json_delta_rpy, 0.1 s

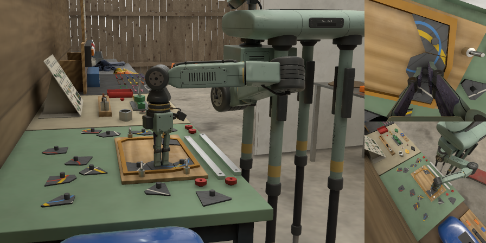R 521 251 34, 0 0 -100, -27 96 0, 12. Base. Camera 691 1445 428, -19 -96 -22, -98 20 0

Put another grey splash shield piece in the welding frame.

{"arm": {"position": {"x": 0.2, "y": 0.9, "z": 0.5}, "rotation": {"roll": 0.1, "pitch": 0.0, "yaw": -0.5}, "grip": 0.22}}
